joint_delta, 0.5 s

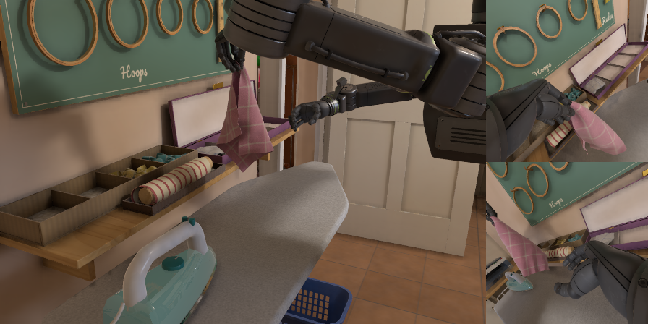R joints 33 72 -48 107 145 -32 -2, 480 -194 1112, -16 93 -34, 98 17 0, 33, tips 13 17 104, 18 63 105, 3 62 105, -11 63 102, -23 65 92. L joints 111 43 -88 107 83 -65 61, 533 69 1286, 1 -27 -96, -97 23 -7, 0, tips 14 -40 105, 19 -46 107, 3 -36 104, -11 -38 103, -23 -40 92. Torso joints 835. Base. Camera 37 911 1366, 48 -82 -30, -87 -50 0

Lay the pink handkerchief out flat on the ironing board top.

R588523437579336511605491t501505500i500498500m500499500r500498500l500498500 Lt501477489i497519492m501502498r500499500l500500500
